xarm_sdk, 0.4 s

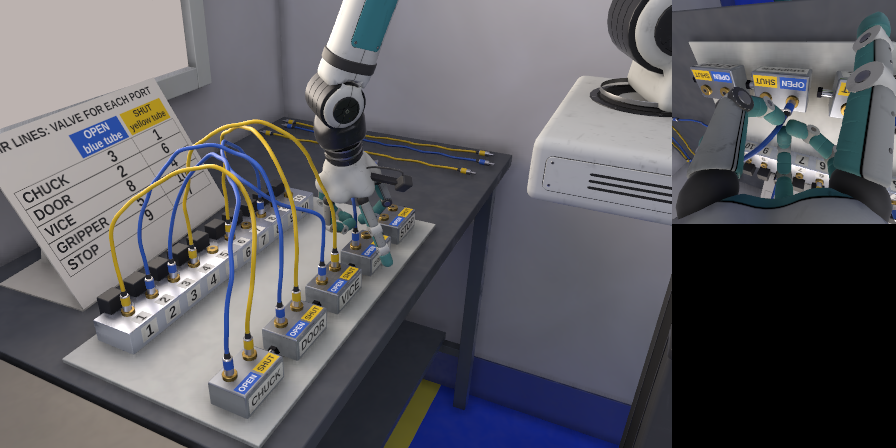R 458 86 953, 1 -29 -96, 81 56 -17, 8, tips 0 -12 131, 103 -34 137, 6 8 129, -8 11 131, -102 -33 138. Base. Camera 54 900 1442, 42 -77 -47, -88 -47 -1
arm.set_servo_cartesian([457.9, 86.2, 952.6, -170.1, 14.1, 126.9])
arm.set_gripper_position(43)
arm.move_thumb(0.0, -12.5, 131.2)
arm.move_index(102.9, -33.6, 137.5)
arm.move_middle(6.5, 7.8, 129.0)
arm.move_ring(-7.6, 11.1, 131.2)
arm.move_little(-102.3, -33.3, 137.7)
base.move(0.0, 0.0, 0.0)

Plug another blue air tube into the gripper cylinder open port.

arm.set_servo_cartesian([460.2, 63.3, 977.8, -177.8, 3.4, 126.7])
arm.set_gripper_position(157)
arm.move_thumb(0.0, -22.5, 132.9)
arm.move_index(113.1, -36.7, 129.5)
arm.move_middle(13.5, 17.8, 132.0)
arm.move_ring(-13.1, 18.0, 132.2)
arm.move_little(-112.3, -36.3, 128.7)
base.move(0.0, 0.1, 0.0)
